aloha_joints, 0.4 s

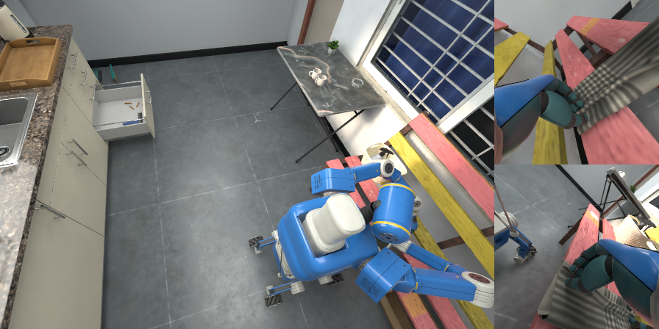R joints 95 49 -126 121 32 -8 51, 403 -42 330, 0 0 -100, 14 99 0, 14, tips 15 32 125, 21 61 126, 4 62 125. L joints 86 25 -108 61 -33 35 114, 615 -45 331, 0 1 -100, -9 100 1, 15, tips 15 -32 125, 21 -61 126, 4 -62 125. Torso joints 300. Base. Camera -544 -148 1683, 20 50 -84, 96 -28 6
[1.500, 0.444, -1.881, 1.066, -0.574, 0.606, 1.997, 0.15, 0.015, -0.032, 0.125, 0.021, -0.061, 0.126, 0.004, -0.062, 0.125, 1.663, 0.861, -2.193, 2.104, 0.557, -0.141, 0.885, 0.15, 0.015, 0.032, 0.125, 0.021, 0.061, 0.126, 0.004, 0.062, 0.125, 0.300, 0.000, 0.000, 0.000]

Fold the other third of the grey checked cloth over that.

[1.500, 0.462, -1.881, 1.083, -0.575, 0.604, 1.992, 0.00, 0.015, -0.041, 0.125, 0.021, -0.050, 0.126, 0.004, -0.054, 0.125, 1.664, 0.846, -2.183, 2.098, 0.564, -0.148, 0.891, 0.00, 0.015, 0.040, 0.125, 0.021, 0.052, 0.126, 0.004, 0.054, 0.125, 0.300, 0.000, 0.000, 0.000]
